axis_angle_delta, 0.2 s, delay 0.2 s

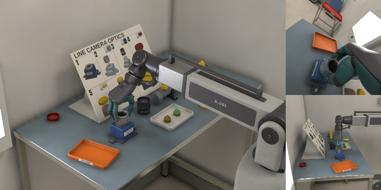R 647 -7 92, 0 0 -100, 42 91 0, 43, tips 15 15 122, 24 73 123, 6 73 123, -8 29 69, -16 30 60. Camera -174 1270 1079, 43 -75 -51, -87 -50 1

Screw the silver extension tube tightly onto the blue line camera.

position: 0.0 0.0 -0.1; rotation: -0.01 0.00 -1.00 6.5; gripper: 2.8; thumb: 0.1 2.0 -0.4; index: -0.2 -1.1 -0.2; middle: 0.0 -1.1 -0.3; ring: 0.0 0.0 -0.5; little: 0.1 0.1 -0.3
